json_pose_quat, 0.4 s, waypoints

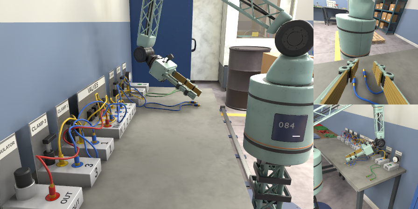R -50 -392 918, 33 80 -50, 92 -38 1, 52. Camera 1160 -372 1249, -94 -16 -31, -17 99 -1
{"arm": {"position": [-0.050, -0.392, 0.918], "rotation": [0.276, -0.719, -0.484, -0.417], "gripper": 0.052}}

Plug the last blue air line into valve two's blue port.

{"arm": {"position": [-0.049, -0.396, 0.916], "rotation": [0.322, -0.661, -0.560, -0.382]}}
